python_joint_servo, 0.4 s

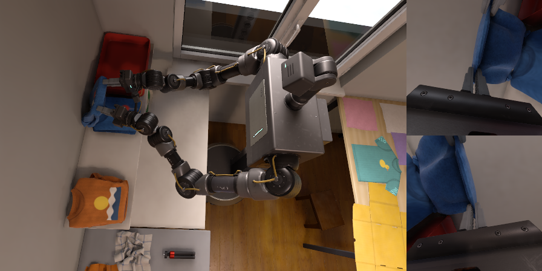R joints 33 8 -27 95 13 -43 -76, 755 -157 501, 99 11 -12, 12 0 99, 6. L joints 47 2 -54 81 23 -43 -62, 755 -27 501, 96 -27 -13, -13 0 -99, 6. Torso joints 944. Base. Camera 443 387 1434, -12 -34 -93, -99 -4 14
right.servo_j([0.579, 0.142, -0.464, 1.659, 0.225, -0.756, -1.324])
right.gripper.move(0.006)
left.servo_j([0.815, 0.031, -0.941, 1.415, 0.394, -0.742, -1.079])
left.gripper.move(0.006)
torso.move(0.944)
base.move(0.000, 0.000, 0.000)

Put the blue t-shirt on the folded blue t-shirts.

right.servo_j([0.541, 0.153, -0.471, 1.731, 0.240, -0.834, -1.335])
right.gripper.move(0.005)
left.servo_j([0.780, 0.046, -0.943, 1.488, 0.392, -0.808, -1.084])
